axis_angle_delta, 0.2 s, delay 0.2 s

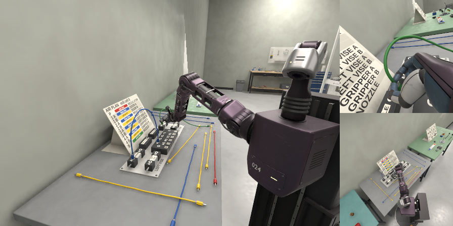R 178 -753 117, 65 -54 -54, -64 -77 0, 0, tips 15 27 91, 16 41 92, 6 38 52, -8 37 47, -19 35 43. Base. Camera 588 281 541, -40 -86 -31, -91 42 2

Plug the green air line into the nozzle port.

position: 3.3 -3.1 -1.9; gripper: 0.0; thumb: 0.1 1.5 -0.8; index: 0.3 -1.3 -1.0; middle: 0.0 0.0 0.0; ring: 0.0 0.0 0.0; little: 0.1 0.0 0.0
base: 0.0 0.0 0.0
